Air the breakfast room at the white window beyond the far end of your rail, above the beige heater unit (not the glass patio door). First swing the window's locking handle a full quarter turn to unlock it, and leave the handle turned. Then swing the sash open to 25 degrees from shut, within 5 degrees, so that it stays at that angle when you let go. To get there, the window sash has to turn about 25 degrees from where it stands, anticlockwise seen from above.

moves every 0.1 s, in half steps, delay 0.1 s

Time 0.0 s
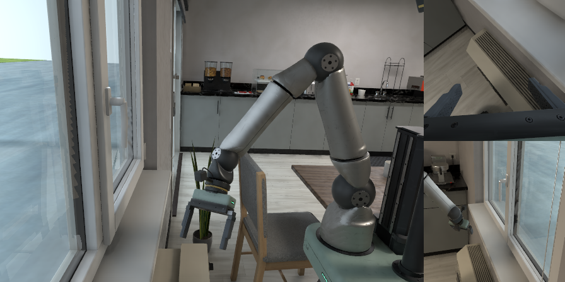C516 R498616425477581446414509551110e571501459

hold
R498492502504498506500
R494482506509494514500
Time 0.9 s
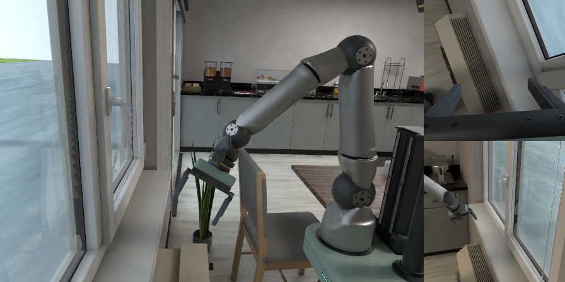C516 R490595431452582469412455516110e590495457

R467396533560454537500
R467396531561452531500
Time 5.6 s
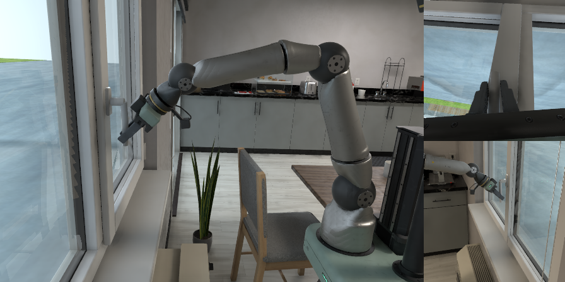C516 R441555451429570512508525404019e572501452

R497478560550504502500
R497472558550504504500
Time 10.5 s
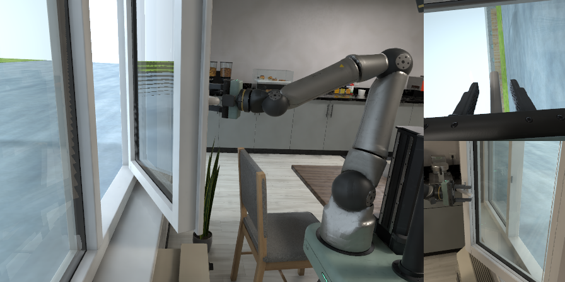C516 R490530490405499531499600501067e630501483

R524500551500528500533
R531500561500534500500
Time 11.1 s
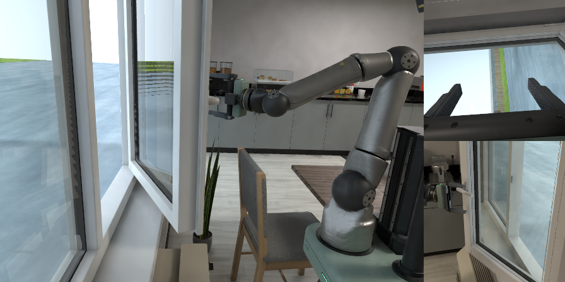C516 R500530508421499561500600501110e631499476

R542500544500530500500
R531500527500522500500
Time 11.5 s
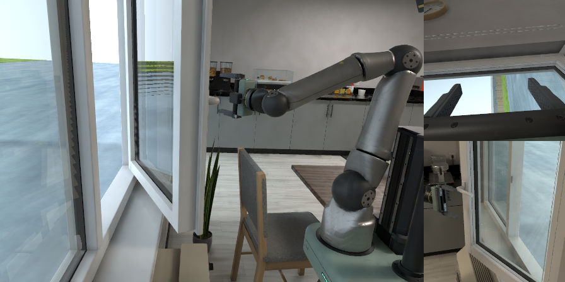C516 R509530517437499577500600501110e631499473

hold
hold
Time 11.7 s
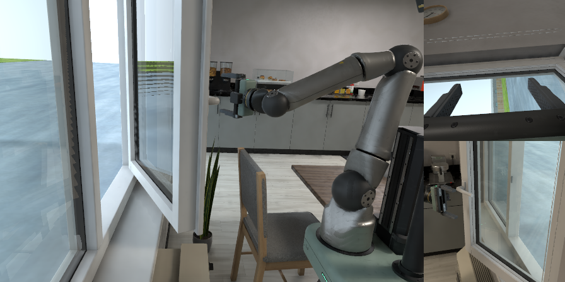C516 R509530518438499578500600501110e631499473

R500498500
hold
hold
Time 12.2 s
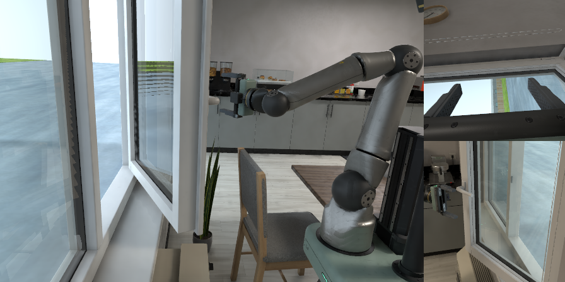C516 R509530518438499578500600501110e631499473

hold
hold
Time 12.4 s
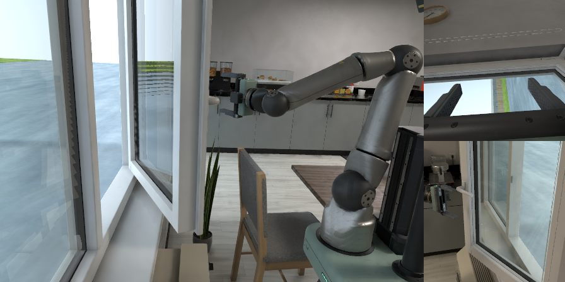C516 R509530518438499578500600501110e631499473

hold
hold
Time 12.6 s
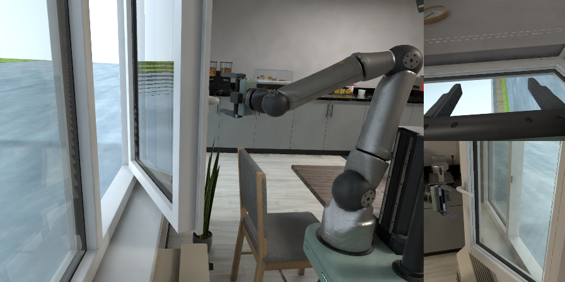C516 R509530518438499578500600501110e631499473

hold
hold
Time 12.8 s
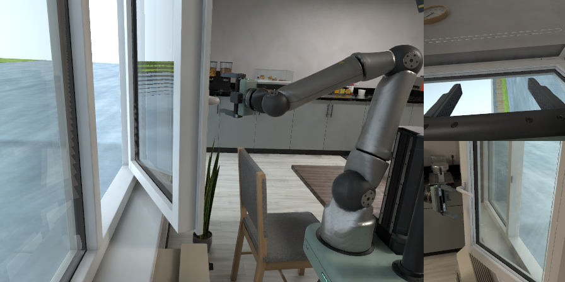C516 R509530518438499578500600501110e631499473

done
